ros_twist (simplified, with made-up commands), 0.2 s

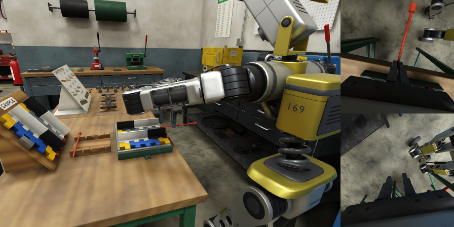R 291 -215 153, 0 0 -100, -91 41 0, 28. L 409 220 44, 0 0 -100, -99 14 0, 5. Base. Camera -355 612 412, 85 -41 -34, -43 -90 2

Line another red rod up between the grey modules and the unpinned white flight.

right_twist: {linear: {x: 0.000, y: 0.000, z: 0.000}, angular: {x: 0.00, y: 0.00, z: 0.00}}
right_gripper: {position: 0.028}
left_twist: {linear: {x: 0.003, y: 0.026, z: -0.004}, angular: {x: 0.00, y: 0.00, z: 0.00}}
left_gripper: {position: 0.000}
cmd_vel: {linear: {x: 0.000, y: 0.000}, angular: {z: 0.00}}
